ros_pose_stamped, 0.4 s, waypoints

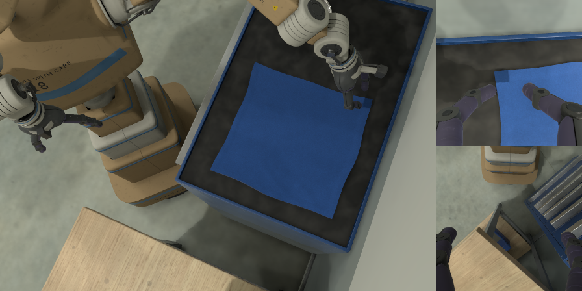R 284 4 1121, 0 0 -100, 0 100 0, 126, tips 0 -74 146, 0 74 147. L 447 682 1028, 30 30 -90, 70 -71 0, 32, tips 0 25 146, 0 -24 147. Camera 715 351 1947, -30 -3 -95, 37 92 -15
right_pose: {position: {x: 0.2839, y: 0.0044, z: 1.1211}, orientation: {x: 0.000, y: -1.000, z: 0.001, w: 0.000}}
right_gripper: {position: 0.1261}
right_thumb: {thumb_x: 0.0000, thumb_y: -0.0744, thumb_z: 0.1461}
right_index: {index_x: 0.0000, index_y: 0.0736, index_z: 0.1467}
left_pose: {position: {x: 0.4467, y: 0.6823, z: 1.0276}, orientation: {x: -0.902, y: -0.371, z: -0.202, w: 0.083}}
left_gripper: {position: 0.0321}
left_thumb: {thumb_x: 0.0000, thumb_y: 0.0247, thumb_z: 0.1461}
left_index: {index_x: 0.0000, index_y: -0.0240, index_z: 0.1467}

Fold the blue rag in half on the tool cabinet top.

right_pose: {position: {x: 0.2842, y: 0.0044, z: 1.1201}, orientation: {x: 0.000, y: -1.000, z: 0.000, w: 0.000}}
left_pose: {position: {x: 0.4559, y: 0.6894, z: 0.9759}, orientation: {x: -0.903, y: -0.371, z: -0.202, w: 0.083}}
left_gripper: {position: 0.0326}
left_thumb: {thumb_x: 0.0000, thumb_y: 0.0249, thumb_z: 0.1462}
left_index: {index_x: 0.0000, index_y: -0.0240, index_z: 0.1469}
